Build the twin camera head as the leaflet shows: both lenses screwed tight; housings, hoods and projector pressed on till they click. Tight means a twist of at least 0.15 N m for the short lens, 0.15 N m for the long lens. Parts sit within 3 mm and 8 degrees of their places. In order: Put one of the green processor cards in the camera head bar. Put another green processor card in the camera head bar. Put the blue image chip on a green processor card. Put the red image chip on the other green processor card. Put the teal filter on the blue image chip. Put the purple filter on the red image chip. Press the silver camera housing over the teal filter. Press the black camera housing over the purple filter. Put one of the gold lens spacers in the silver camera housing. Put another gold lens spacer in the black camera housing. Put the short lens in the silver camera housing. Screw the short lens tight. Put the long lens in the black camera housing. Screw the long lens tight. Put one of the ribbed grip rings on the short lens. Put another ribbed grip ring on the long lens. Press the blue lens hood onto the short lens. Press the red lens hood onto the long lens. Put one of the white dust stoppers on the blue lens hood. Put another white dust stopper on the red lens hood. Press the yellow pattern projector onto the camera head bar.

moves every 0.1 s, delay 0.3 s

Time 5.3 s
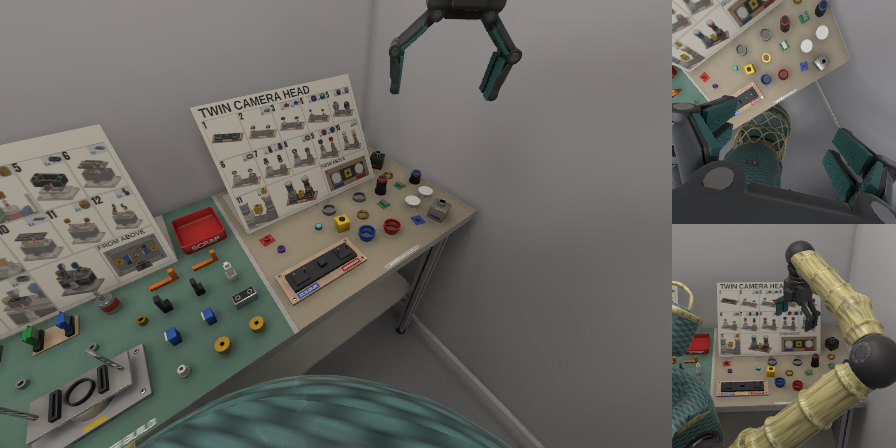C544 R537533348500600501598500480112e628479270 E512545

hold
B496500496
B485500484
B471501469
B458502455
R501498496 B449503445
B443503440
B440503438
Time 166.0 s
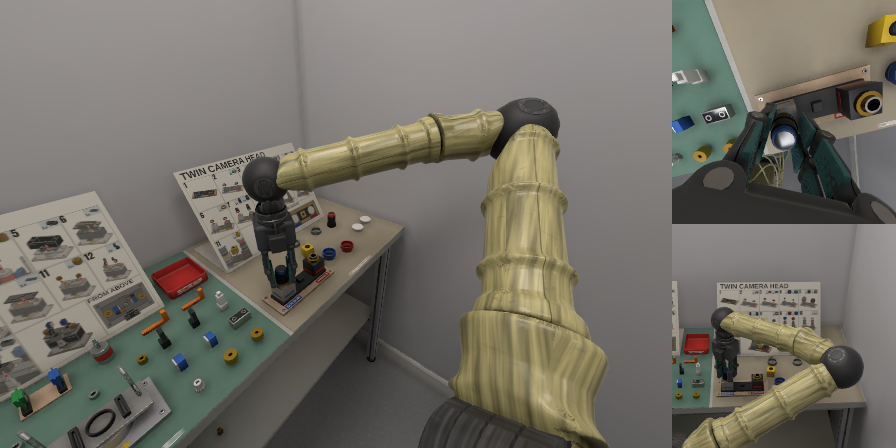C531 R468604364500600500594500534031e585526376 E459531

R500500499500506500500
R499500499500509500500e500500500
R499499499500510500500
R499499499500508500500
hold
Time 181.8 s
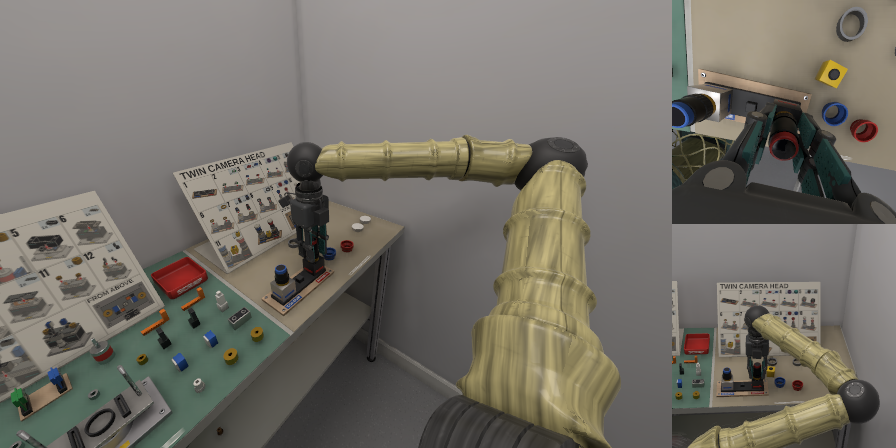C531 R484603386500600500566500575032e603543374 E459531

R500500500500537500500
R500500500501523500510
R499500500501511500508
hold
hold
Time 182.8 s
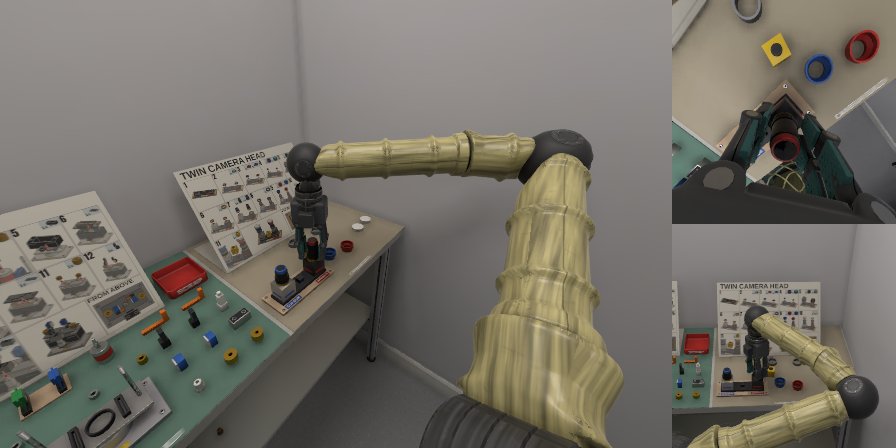C531 R484603386500600500600500493040e603539373 E459531

R500499499500449500500e501506502
R499499499500449500500
R499500500500449500500
R500500500500450500500e501507502
R500500499500450500500
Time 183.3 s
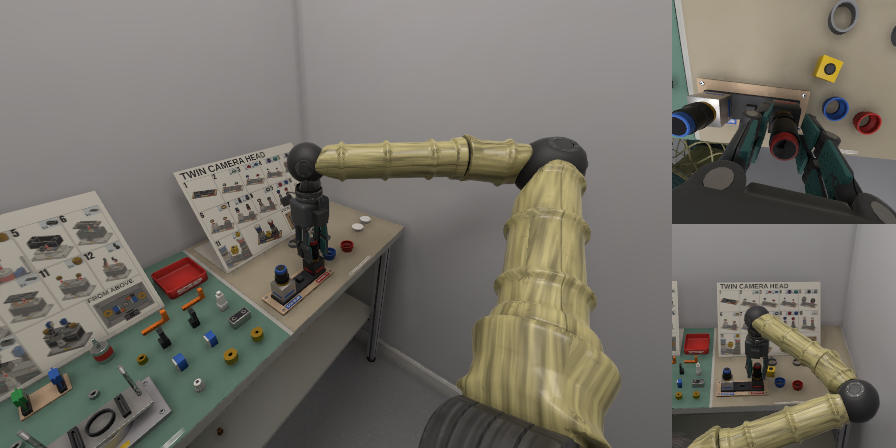C531 R484603386500600500573500568040e603543374 E459531

R500500499499449500500
R499499499499449500500e500505502
R499500499500450500500
R500501500500449500500
R500500500500449500500e500506502
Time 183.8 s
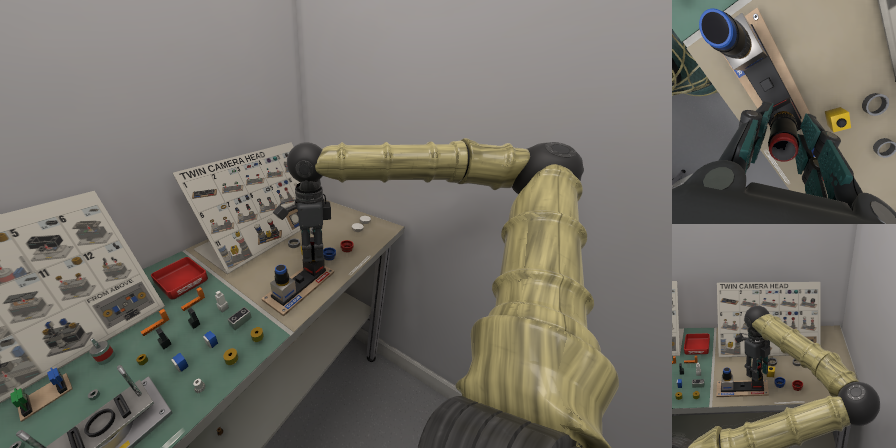C531 R484603386500600500477500597040e603545375 E459531

R500499499500449500500
R500500499499450500500
R500499499499450500500
R499499500500449500500e500506502
R499500500500449500500
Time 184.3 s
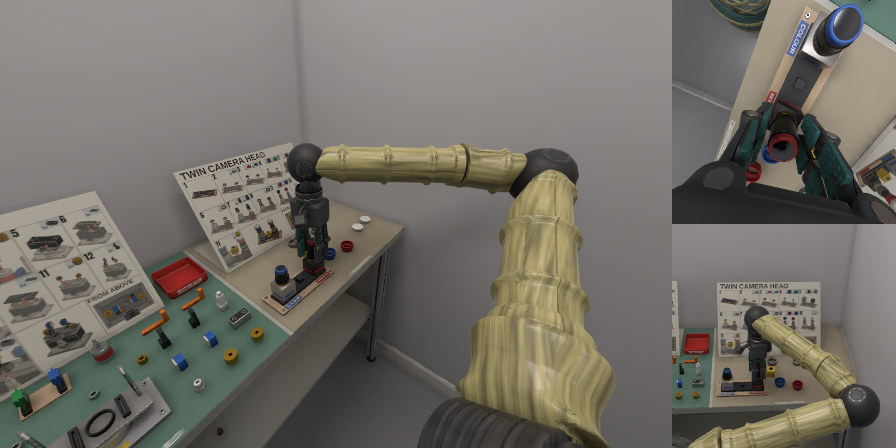C531 R484604386500600500407500538040e603548376 E459531

R500501500499450500500
R500499499499449500500
R500499499500449501500
R500500499500453501500
R500500500500471500500
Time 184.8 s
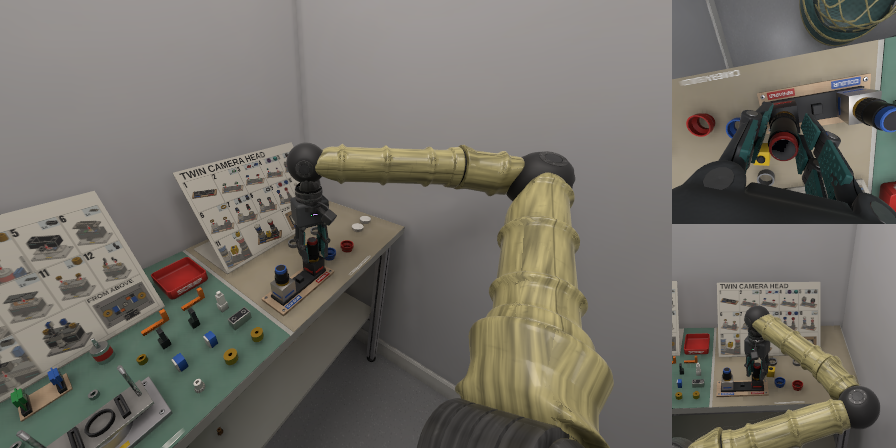C531 R484603386500600500415500447040e603550376 E459531

R499500500500489500500
hold
hold
R500499500500501500489
R501499500500504499500e500503501
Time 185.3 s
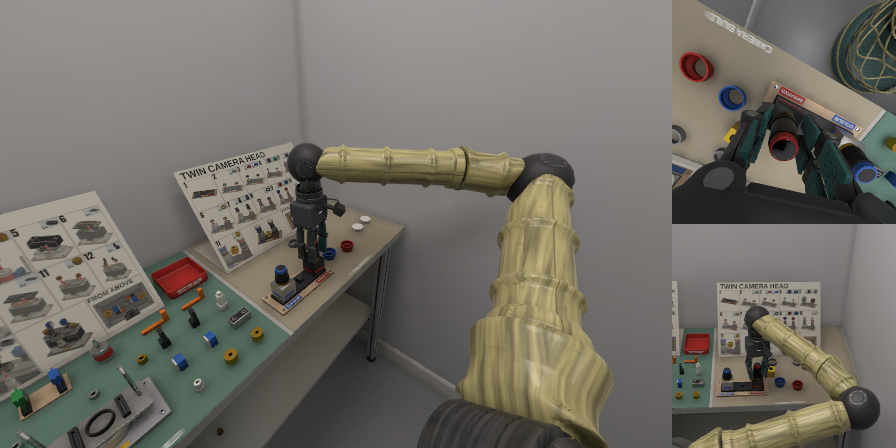C531 R484604386499600500456500410040e603551377 E459531

R501499499500521499500e500503501
R500499499500540500500
R500499500501550500500
R500499500501552499500
R500500499500552499500
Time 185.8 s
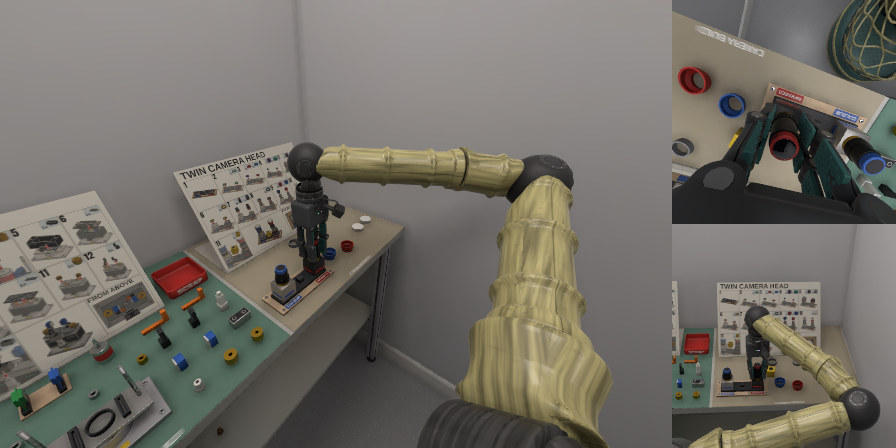C531 R484603386500600500437500422032e603552377 E459531

R500499499501552500500e500498499
R500499499501552500500
R500500500500551500500
R500500500500551499500
R499499500501552499500e499496500
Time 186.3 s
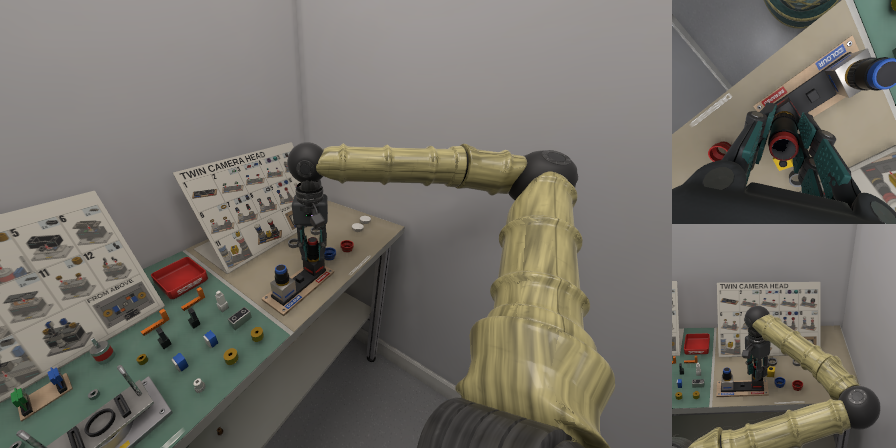C531 R484603386499600500400499507032e604549376 E459531

R499499499501552499500
R500500500501551500500
R500499500501551500500
R500499500501552500500e500497499
R499500500501552500500
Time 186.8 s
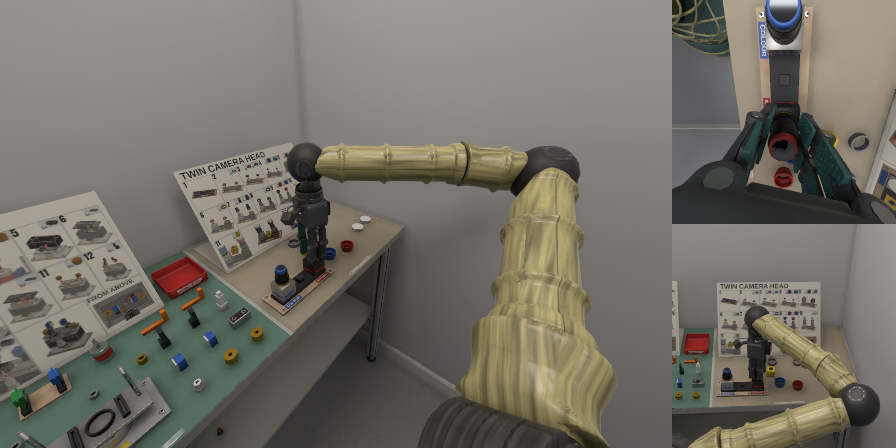C531 R484603386500600500449500586032e603547375 E459531

R500500500501551500500
R500499499501551500500e499495498
R500499500501552499500
R500499500500552499500
R499499500500551500500e500494498
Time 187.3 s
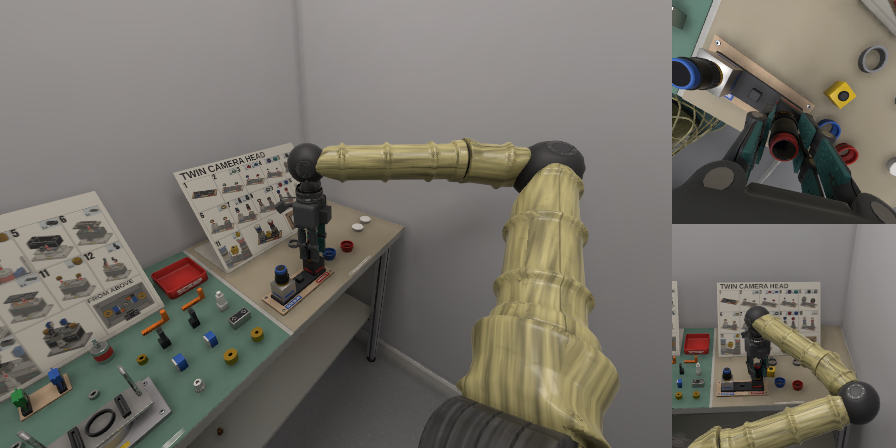C531 R484604386500600500541500591032e603545374 E459531

R500499500501551500500
R500499500501549500500e500495498
R500499499501537500500
R500499499500523500510
R500499500500511500507
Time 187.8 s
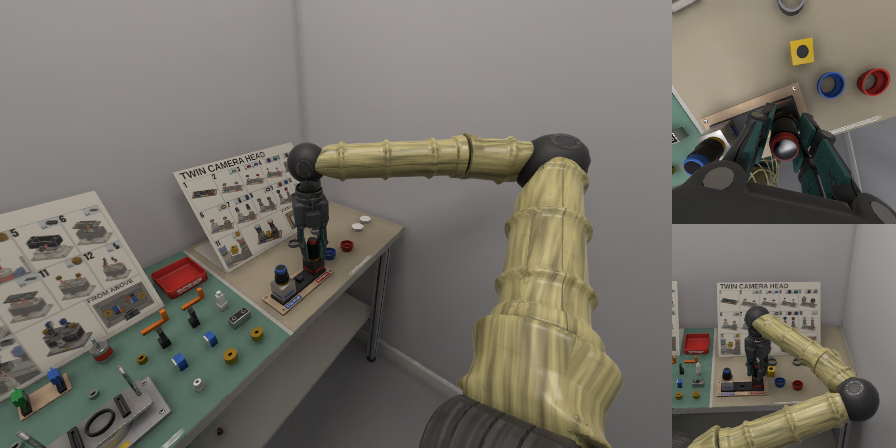C531 R484603386500600500598500518032e603541373 E459531

R499499500500504499500
R499500499
R500500499500496500500
R500500499500479500500e502507502
R500499500500460500500
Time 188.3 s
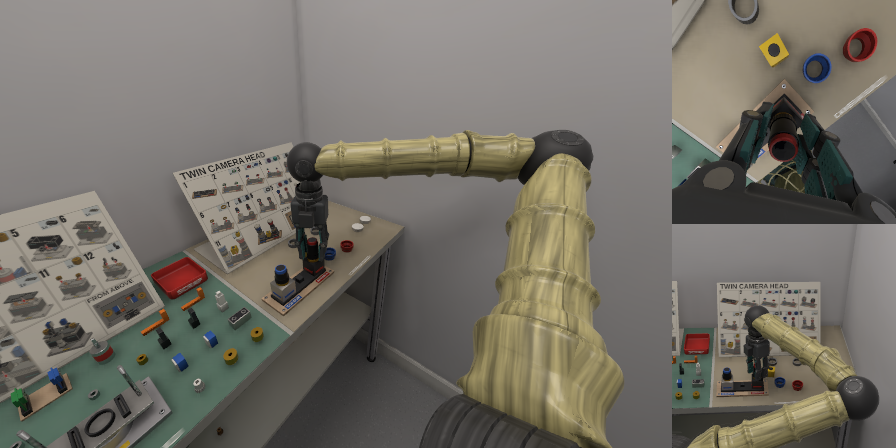C531 R484603386500600500599500487039e603539373 E459531

R499500500499451500500
R500499499499449500500
R500499499500449500500e501509503
R500500500500449500500
R500501500499449500500
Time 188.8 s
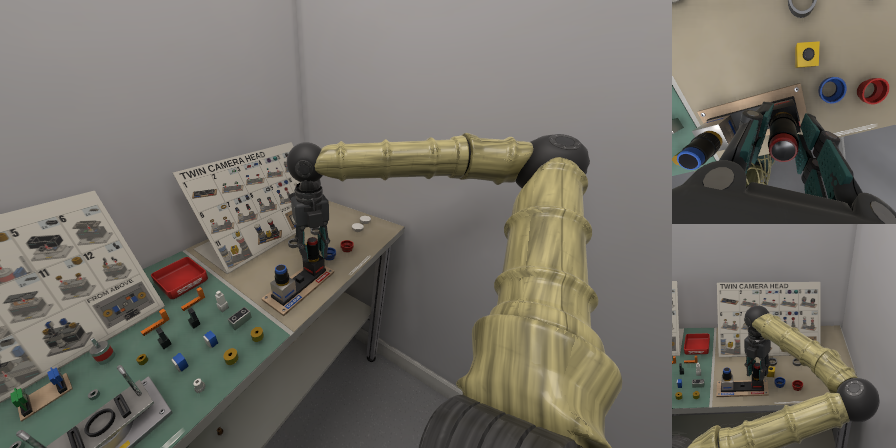C531 R484603386500600500589500545039e603541373 E459531

R499500499499449500500
R499499499500450500500
R500500500500450500500e501507502
R500500500500449500500
R500500499499449500500
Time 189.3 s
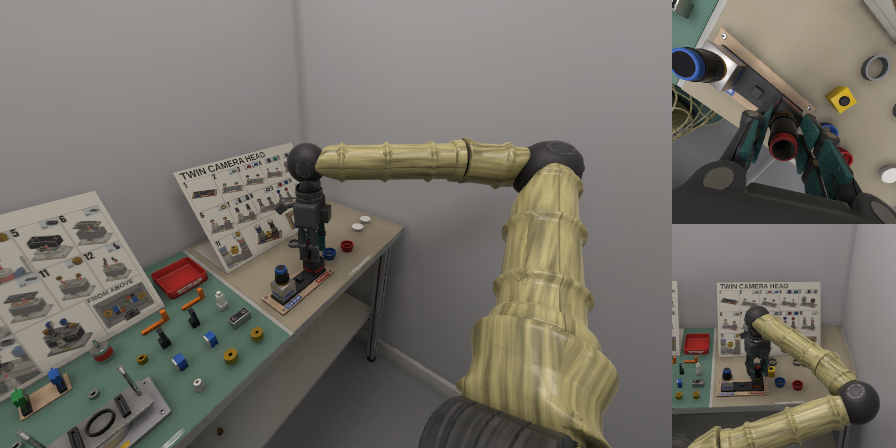C531 R484604386500600500515500599039e603545375 E459531

R499499499499449500500
R499499499500449500500e501507502
R500500500500450501500
R500500500499450500500
R500499499499449500500
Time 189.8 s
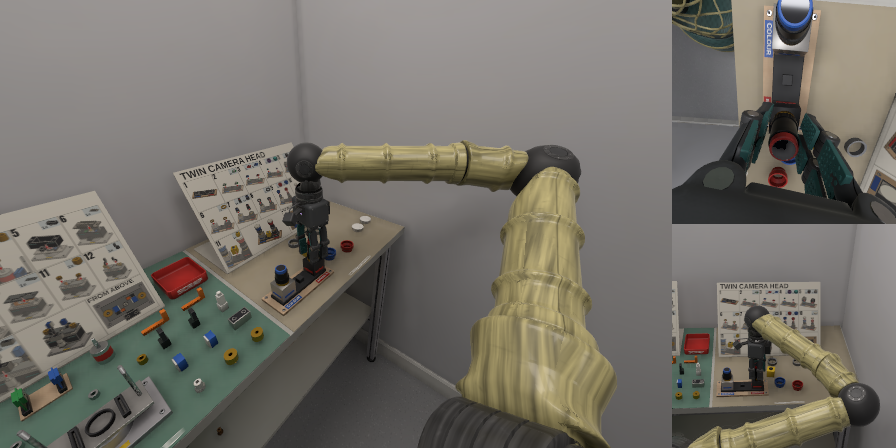C531 R484603386500600500428500570039e603547375 E459531

R499499499500449500500
R500500499500450500500e501506502
R500500500499450500500
R500501500499449500500
R500500499500449501500
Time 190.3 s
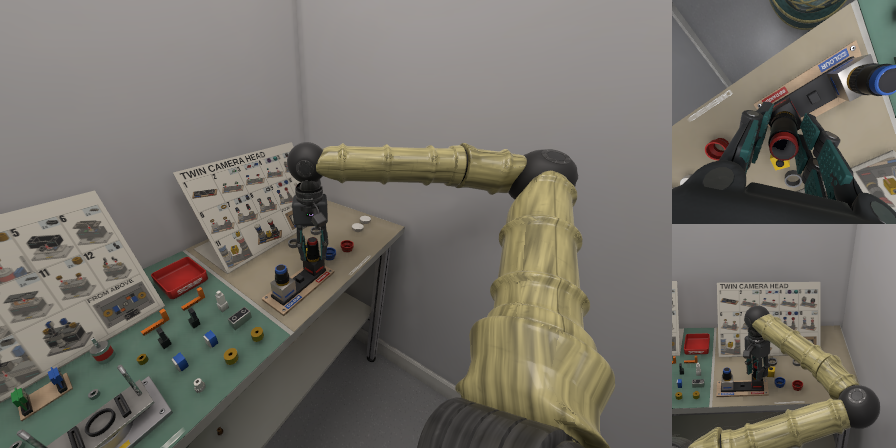C531 R484603386500600500402500482039e603549376 E459531

R500499499500453501500
R500499500500471500500
R499500500500489500500
hold
hold
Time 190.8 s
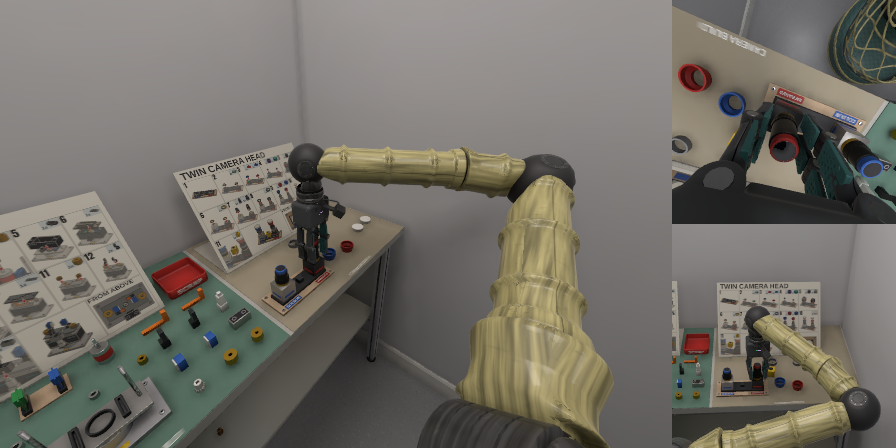C531 R485604386499600500452500412039e604552376 E459531

R500499499500500500490
hold
hold
hold
R499500500500504499500e500501501
R499500500500522499500e499501501
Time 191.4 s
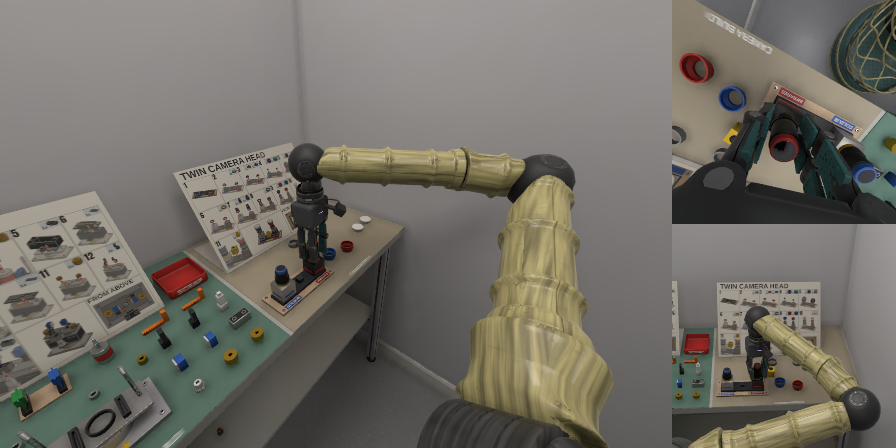C531 R485604386499600500456500410031e604552376 E459531

R499500500500541500500
R500500500501550500500
R500500499501551500500
R500500499501551500500e501498499
R500499500500552500500
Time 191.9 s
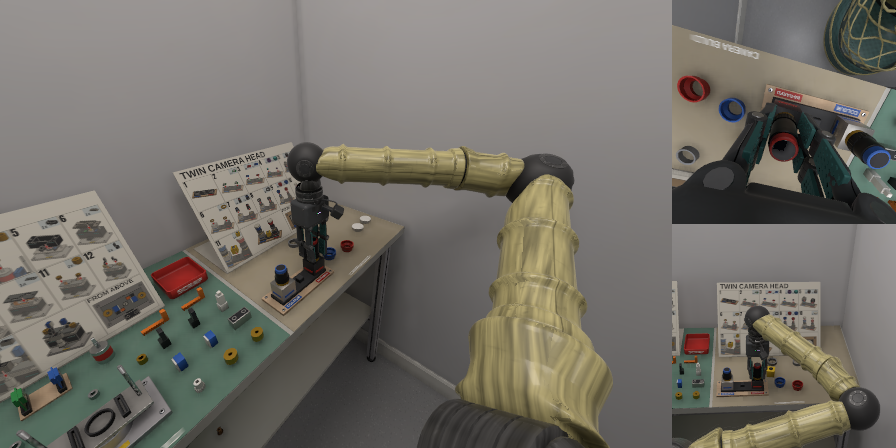C531 R484603386500600500430499429031e603551377 E459531

R500500500500552499500
R500500500500552499500e498497500
R499499499501551500500
R500499499501551500500
R500499500501551500500
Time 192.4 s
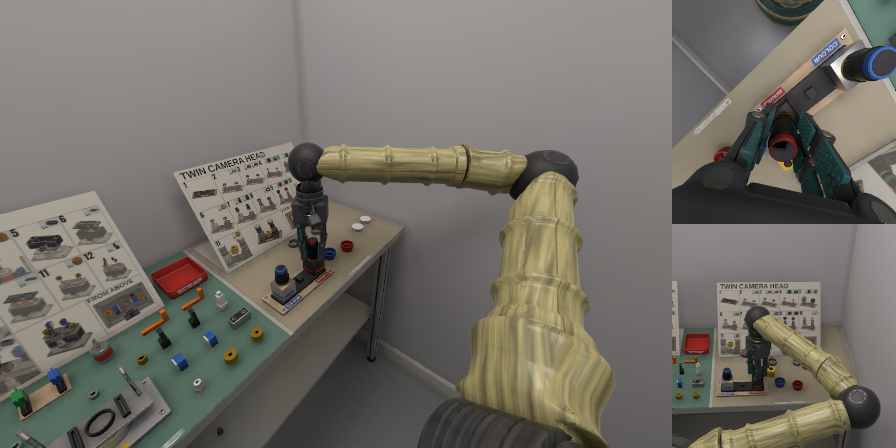C531 R484604386500600500401500517031e603549376 E459531

R499500500500552500500e499496499
R499500500500552500500
R500500500501552499500
R500499499501551499500e499496499
R500499499501551500500
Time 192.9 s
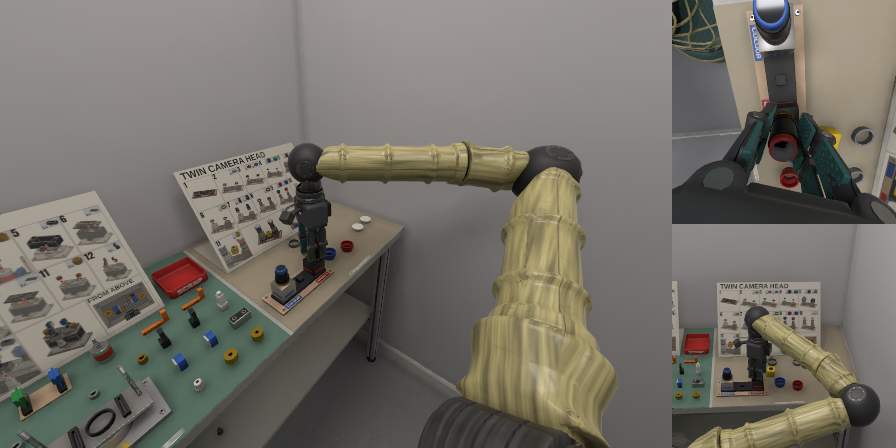C531 R484604386500600500457500590031e604547375 E459531

R500500500501552500500
R500500500500552500500e499495499
R499500500500552500500
R500500500501551500500
R500500499501551499500e499494498
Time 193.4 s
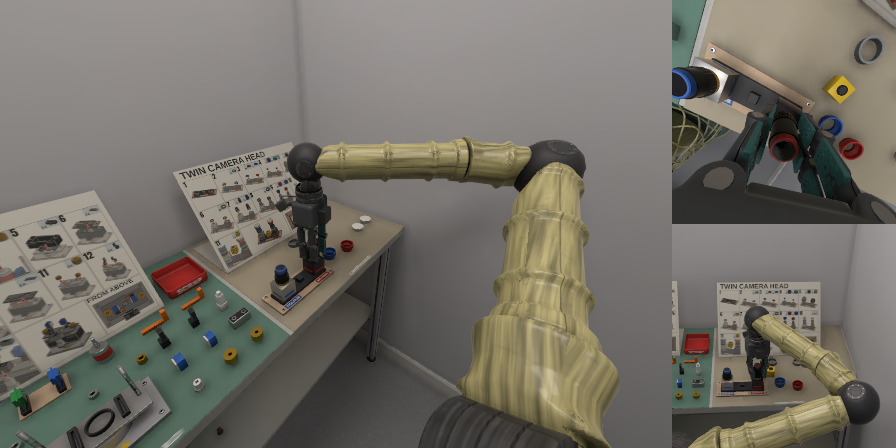C531 R484603386500600500541500591031e603544374 E459531

R500500499500549499500
R500499500500537500500
R500499500501523500508
R500500499500511500500
hold
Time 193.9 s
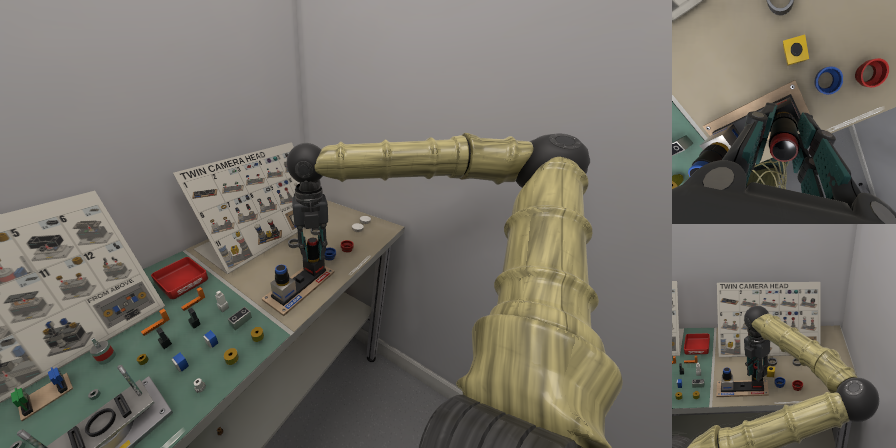C531 R484604386500600500600500509031e603541373 E459531

hold
R500499500501497500500
R499499500500479500500e501505502
R499499499500460500500
R500500500500451500500
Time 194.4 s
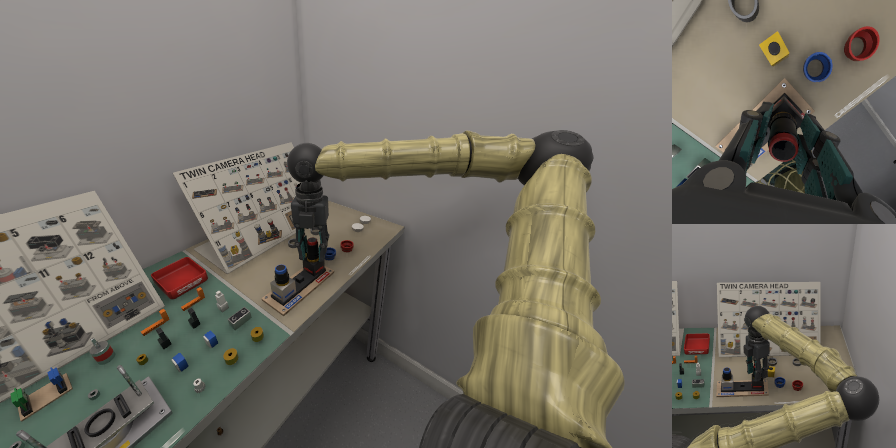C531 R484604386500600499599500488039e603539373 E459531

R500500499500449500500e500508503
R500499499499449500500
R500500500499449500500
R499500500500449500500e500506502
R499499499500449500500
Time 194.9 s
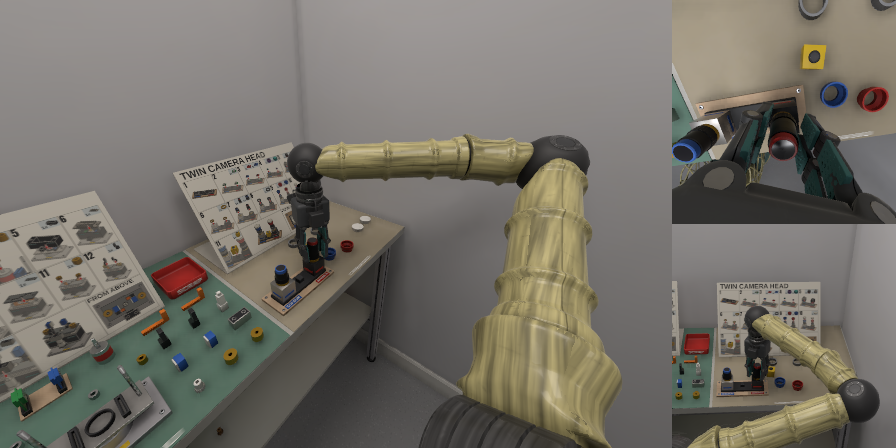C531 R484604386500600500585500553039e603543374 E459531

R500500499500449500500
R500499500500450500500
R500500500500450500500e500507502
R499500499499449500500
R500500499499449500500
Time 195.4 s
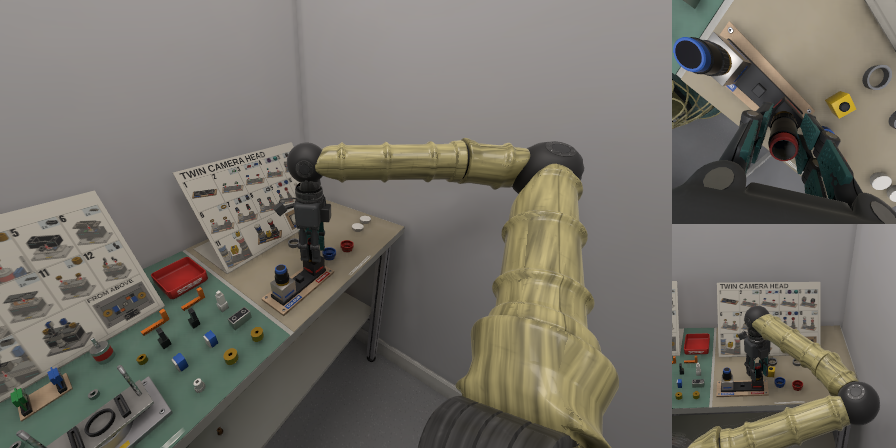C531 R484603386500600500505500600039e603545375 E459531

R500499500500449500500
R499500499500449500500e500505502
R499500499500450500500
R500500500499450500500
R500499500499449500500
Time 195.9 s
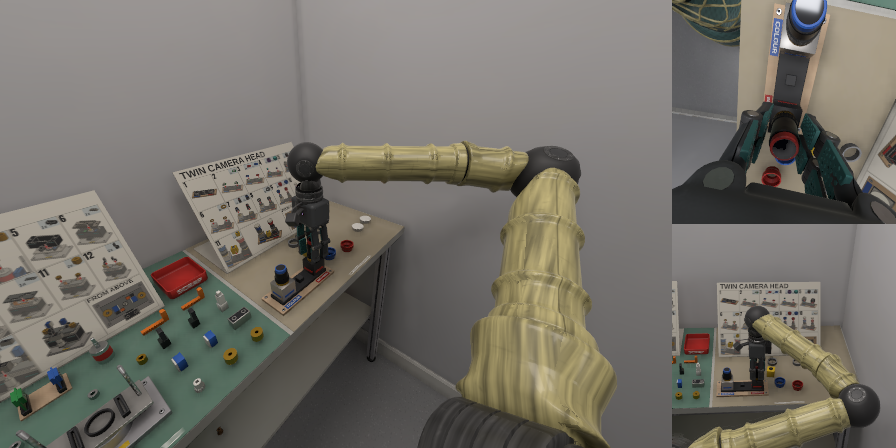C531 R484603386500600500422500563039e603547375 E459531

R500500499500449500500e501507502
R500500499500449500500
R500500500499449500500
R499500500499450500500
R499500499499453501500
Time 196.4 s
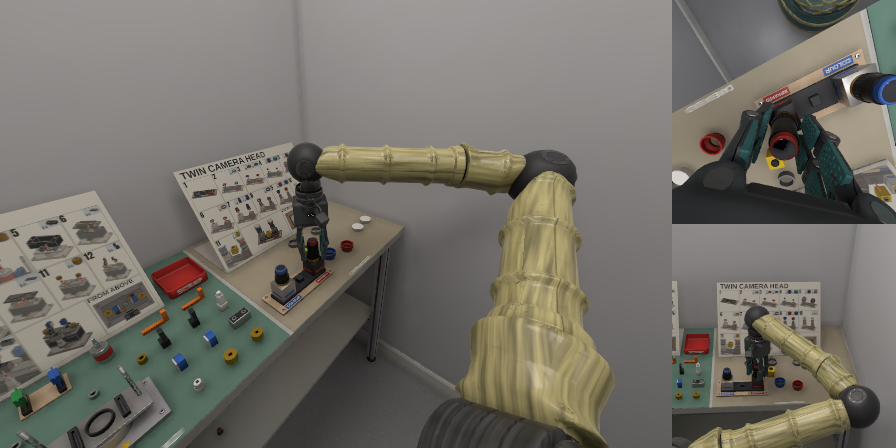C531 R484603386500600500404500473039e603550376 E459531

R500499499500470501500
hold
hold
R499500500500500500500
hold
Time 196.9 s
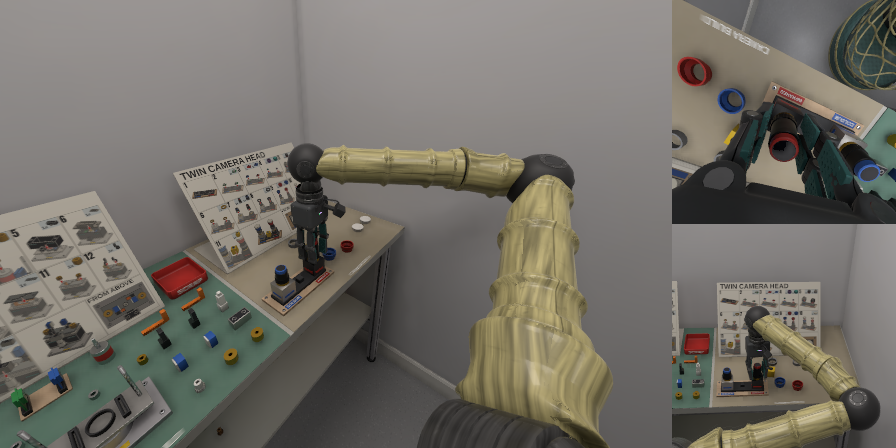C531 R484604386500600500454499411039e603552377 E459531

hold
R500499499500500500490
hold
hold
hold
R499499499500504499500
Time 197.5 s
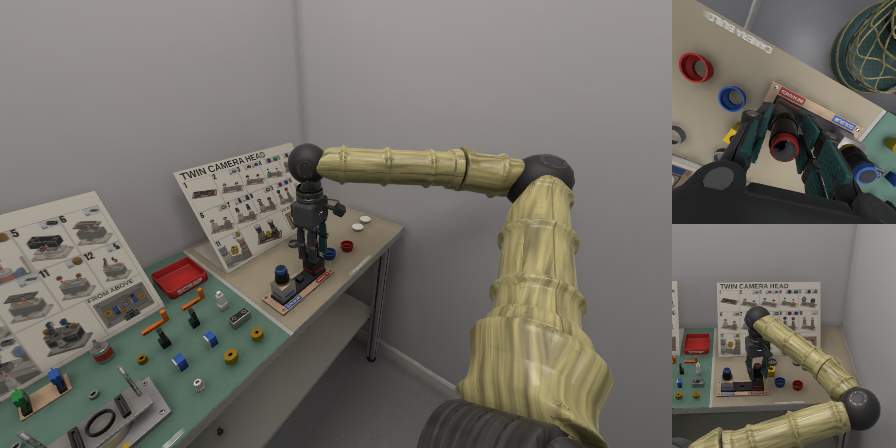C531 R484604386499600500455500410034e604552377 E459531

R499499499500522499500e499501501
R500500500501541500500
R500500500501549500500
R500499500500551500500
R500500499500552500500e500497499
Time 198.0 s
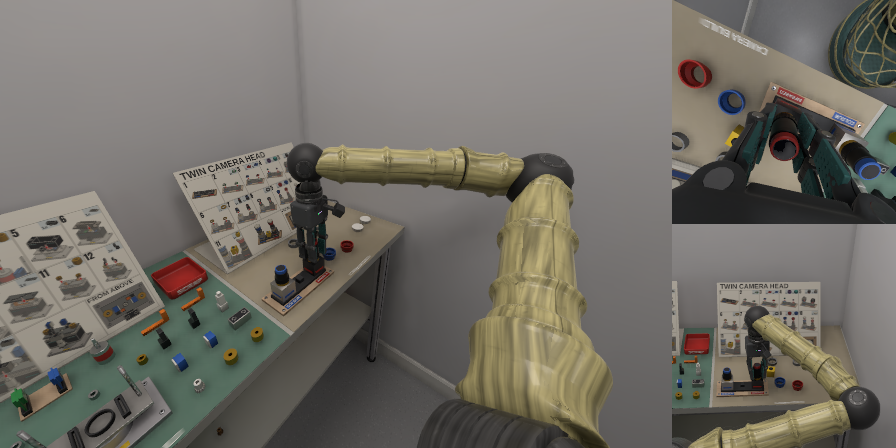C531 R484603386500600500444500417031e603551377 E459531

R500499499501552500500
R500499499501551499500
R500500500500551499500e499498500
R500500500500552500500
R500500500501552500500
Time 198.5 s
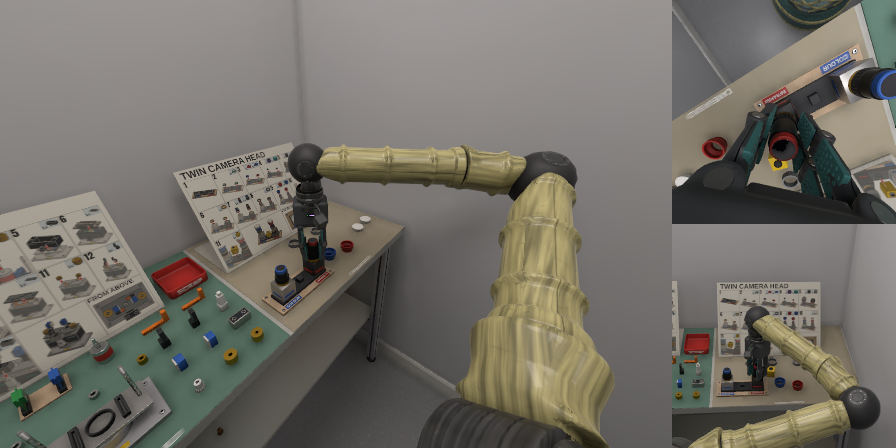C531 R484604386499600500400499498031e604550376 E459531

R500500499501551499500
R499500499500551499500e500495499
R499500499500552500500
R500500500501552500500e500497499
R500499500501551500500
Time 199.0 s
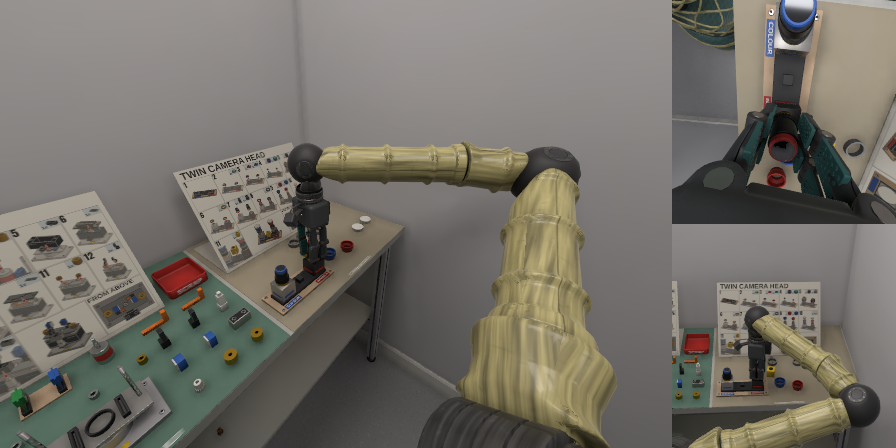C531 R484604386500600500441500581031e603547375 E459531

R500500500500551500500
R500500500500552499500e499495499
R500500500501552499500
R500500500501551500500
R500499499501551500500e500494498
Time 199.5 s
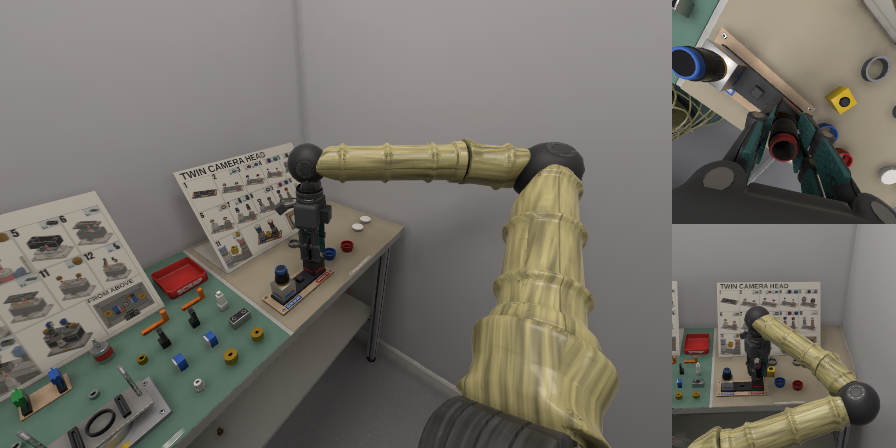C531 R484604386500600500533500595031e603545374 E459531

R500499499501552499500
R499500500500549499500e498494499
R500499500500537500500
R500499500500523500508
R500499499501511500500
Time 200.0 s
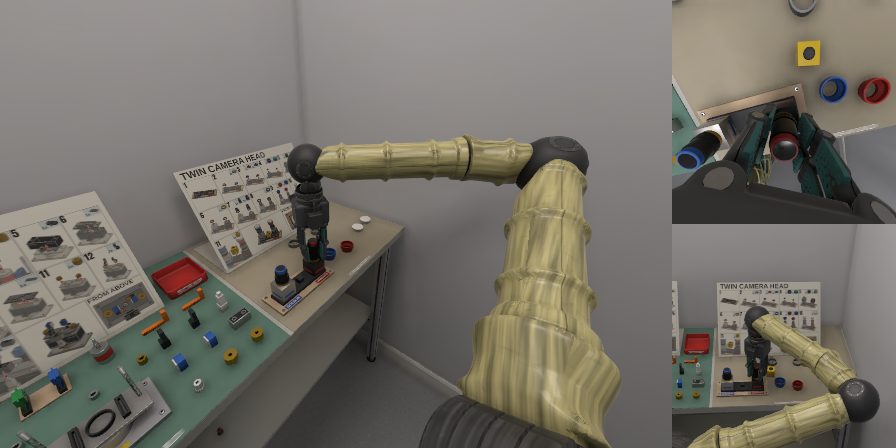C531 R484604386500600500596500527031e603542373 E459531

hold
hold
R499500500500497500500
R499500500499479500500
R500500499499460500500e500506502
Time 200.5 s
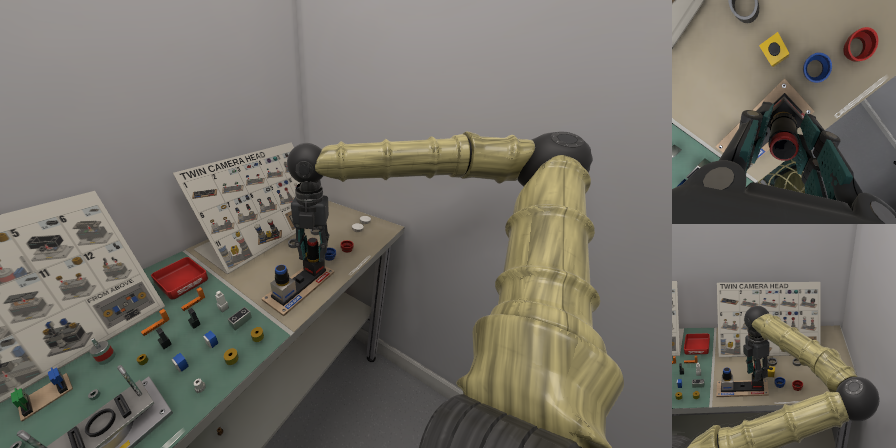C531 R484604386500600500599500488039e603540373 E459531

R500500499500451500500
R500500500500449500500e500508503
R499499500500449500500
R500500500500449500500
R500499499500449500500
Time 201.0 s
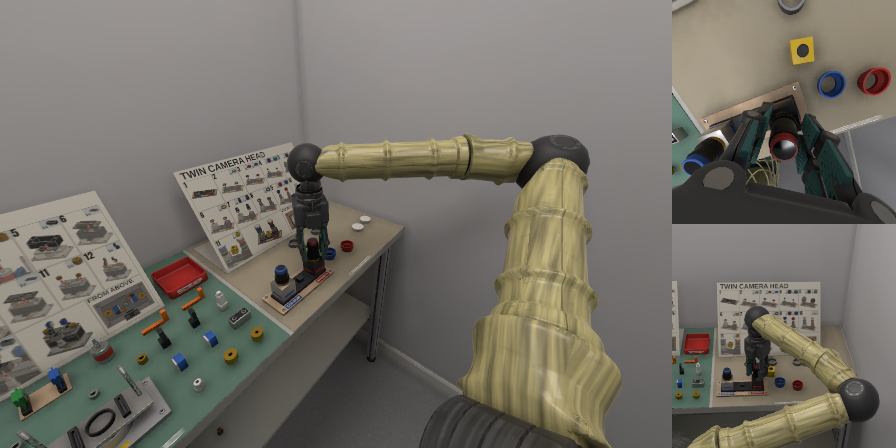C531 R484604386500600500593500536039e603542373 E459531

R500499499499449500500e500507502
R499500499499449500500
R500501500500450500500
R500500500500450500500
R500499499500449500500e500506502
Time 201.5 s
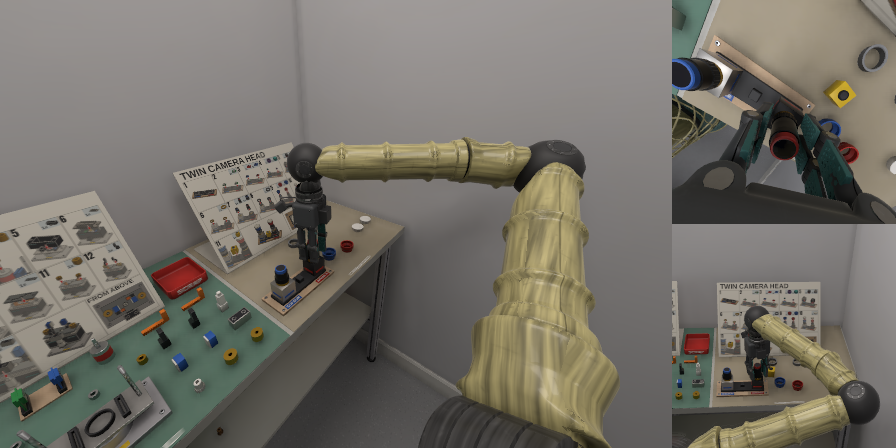C531 R484603386500600500524500597039e603545375 E459531

R499499499499449500500
R500500500499449500500
R500500500500449500500e500507502
R499500499500450500500
R500500499499450500500
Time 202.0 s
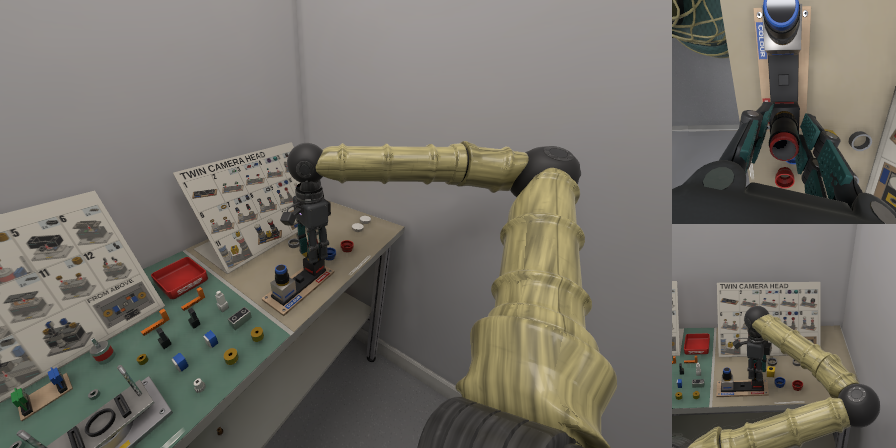C531 R484604386500600500435500576039e603547375 E459531

R500499499499449500500
R500499499500449501500
R500500500500449501500
R500500500499449500500e500506502
R499500500499450500500
